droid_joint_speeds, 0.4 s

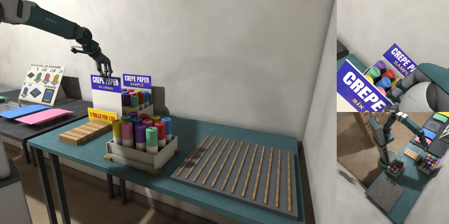R joints 73 25 82 34 -2, 265 -614 244, -1 -3 -100, 32 -95 3, 0, tips 15 41 124, 22 54 125, 4 54 126. Torso joints 558. Base. Camera -761 -84 432, 68 -66 -32, -69 -72 0

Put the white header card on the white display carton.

[0.00, -0.01, -0.05, 0.06, 0.00, 1.00, 0.000, 0.000, 0.000, 0.000, 0.000, 0.000, 0.000, 0.000, 0.000, 0.000, 0.000, 0.000, 0.000]
